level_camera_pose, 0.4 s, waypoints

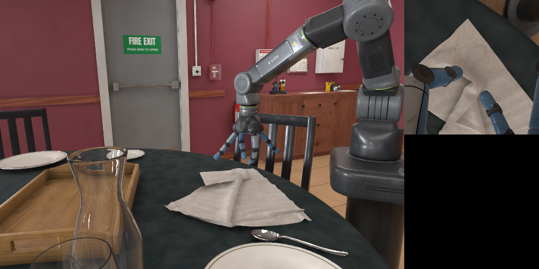R 151 280 931, 0 100 0, 28 0 -96, 39, tips 0 -27 147, 112 0 131, 0 27 147, -113 0 131. Camera 347, 0 21 98, 100 2 0
R538570483500600500528500404039t500500500i500500500m500500500r500500500

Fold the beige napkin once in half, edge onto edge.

R536572483500600499572500430027t500507498i502500498m500491497r499500499
